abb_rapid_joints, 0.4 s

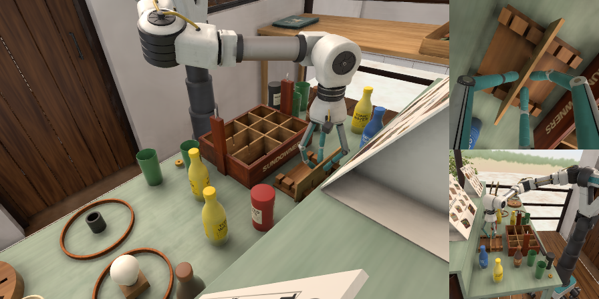R joints 59 47 -73 85 69 -82 -125, 616 -338 74, 1 0 -100, -95 33 0, 21, tips 0 -17 200, 15 9 199, -15 9 199. Torso joints 494. Base. Camera 697 -929 566, -44 67 -60, 87 48 -9
MoveAbsJ [59.2,46.8,-72.6,84.7,69.4,-82.1,-124.9], vmax, fine, tool0;
g_MoveTo 21.5;
Set_thumb [0.0,-17.2,199.8];
Set_index [14.8,8.6,199.5];
Set_middle [-14.5,9.1,199.4];
Set_torso [494.4];
Set_base [0.0,0.0,0.0];

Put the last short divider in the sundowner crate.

MoveAbsJ [59.0,46.7,-72.7,84.5,69.3,-81.8,-125.0], vmax, fine, tool0;
g_MoveTo 12.2;
Set_thumb [0.0,-11.2,199.8];
Set_index [10.8,6.6,199.5];
Set_middle [-10.5,6.1,199.4];
